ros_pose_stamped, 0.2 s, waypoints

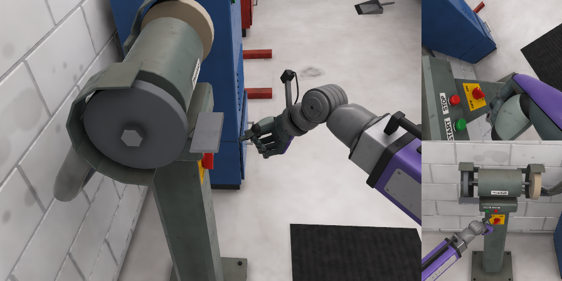R 481 511 911, -6 94 -34, 60 -24 -77, 0, tips 21 45 80, 18 50 119, 6 37 87, -8 31 78, -19 32 71. Camera -197 448 1474, 76 15 -63, 12 -99 -10
pose: {position: {x: 0.4815, y: 0.5107, z: 0.9107}, orientation: {x: -0.770, y: -0.275, z: -0.158, w: 0.554}}
gripper: {position: 0.0000}
thumb: {thumb_x: 0.0214, thumb_y: 0.0451, thumb_z: 0.0798}
index: {index_x: 0.0177, index_y: 0.0498, index_z: 0.1193}
middle: {middle_x: 0.0061, middle_y: 0.0367, middle_z: 0.0871}
ring: {ring_x: -0.0084, ring_y: 0.0312, ring_z: 0.0781}
little: {little_x: -0.0191, little_y: 0.0323, little_z: 0.0706}

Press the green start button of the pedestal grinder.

pose: {position: {x: 0.4951, y: 0.4635, z: 0.9106}, orientation: {x: -0.770, y: -0.276, z: -0.158, w: 0.553}}
thumb: {thumb_x: 0.0206, thumb_y: 0.0452, thumb_z: 0.0798}
index: {index_x: 0.0173, index_y: 0.0497, index_z: 0.1197}
middle: {middle_x: 0.0063, middle_y: 0.0364, middle_z: 0.0864}
ring: {ring_x: -0.0086, ring_y: 0.0311, ring_z: 0.0785}
little: {little_x: -0.0190, little_y: 0.0323, little_z: 0.0705}
